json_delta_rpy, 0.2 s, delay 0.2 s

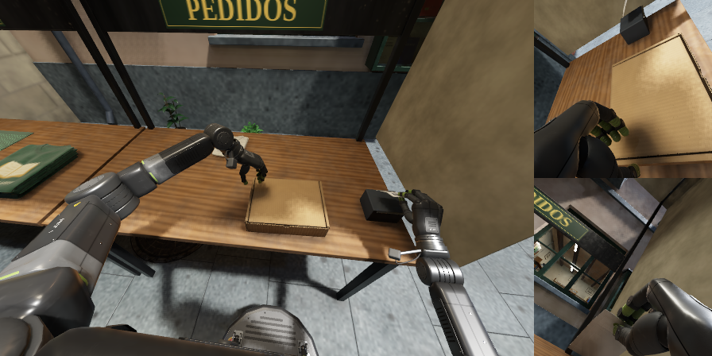R 486 -394 997, 94 2 -34, 34 -1 94, 0, tips 16 43 123, 20 53 125, 4 53 125, -12 49 121, -27 50 109. L 530 115 968, -4 7 -100, -42 91 8, 39, tips 15 -20 125, 21 -74 126, 4 -74 125, -12 -75 121, -27 -77 109. Base. Camera 73 8 1463, 69 8 -72, 11 -99 0

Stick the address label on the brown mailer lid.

{}
